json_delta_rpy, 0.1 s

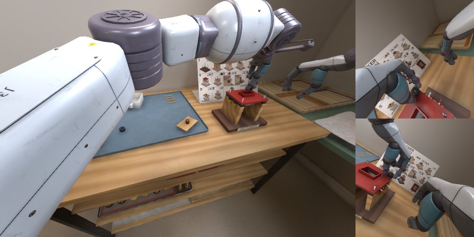R 703 -590 166, 11 5 -99, 99 11 11, 45, tips 22 25 153, 29 90 155, 6 91 154. L 781 -432 168, 0 0 -100, -91 41 0, 0, tips 5 -41 154, 39 -70 155, 9 -54 88. Camera 262 -9 406, 78 -8 -62, -11 -99 0

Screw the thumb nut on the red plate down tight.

{"right": {"position": {"x": -0.3, "y": -0.3, "z": 0.0}}, "left": {"position": {"x": -0.3, "y": -0.4, "z": 0.0}, "grip": 0.05, "thumb": {"thumb_x": 4.2, "thumb_y": 4.5, "thumb_z": -0.5}, "index": {"index_x": -3.3, "index_y": -3.3, "index_z": -0.1}}}
